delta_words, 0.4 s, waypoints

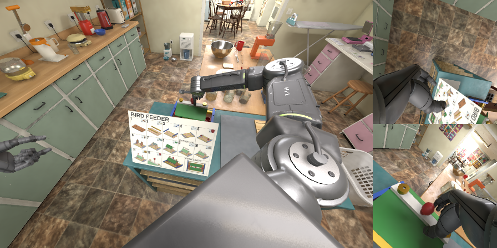R 55 505 568, 0 100 0, 16 0 99, 44, tips 13 11 104, 18 68 105, 4 68 105, -11 68 102, -23 70 92. L -424 329 178, 60 40 69, 32 -91 25, 25, tips 13 -13 105, 13 -66 106, 6 -37 62, -8 -34 56, -18 -33 50. Base. Head -35 52. Camera 685, 0 79 61, 100 0 0

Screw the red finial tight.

R up 9 open 4t500498500i500502500m500502500r500502500l500502500 L right 0 open 1t500500500i500500500m500500500r500500499l500500500 B500500500 E501500
